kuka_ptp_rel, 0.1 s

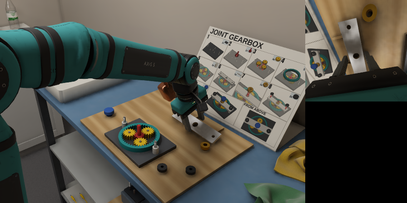R joints 4 -1 115 -6 48 -74, 686 -58 40, 30 -9 -95, -91 28 -32, 51. Camera -35 -408 591, 70 50 -51, 58 -81 -1

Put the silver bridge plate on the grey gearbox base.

PTP_REL {A1 0.02, A2 0.02, A3 0.05, A4 0.00, A5 -0.08, A6 -0.01}
